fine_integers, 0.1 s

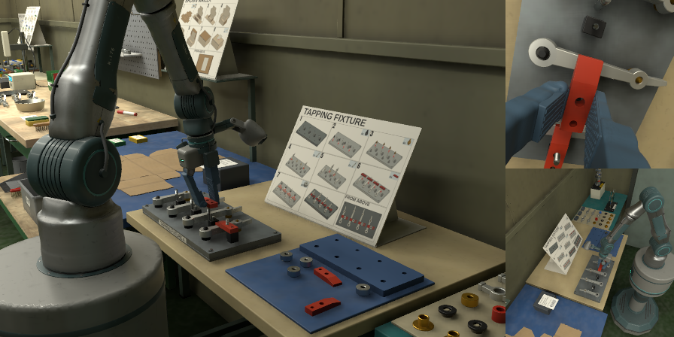R 424 143 86, 14 -1 -99, 99 -10 14, 22. Base. Camera -344 -984 560, 60 75 -28, 78 -63 -3
42425,14287,8601,22462,20376,1448,2158,0,0,0

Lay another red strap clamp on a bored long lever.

42514,14117,8676,22538,20288,1433,0,-20,4,-1
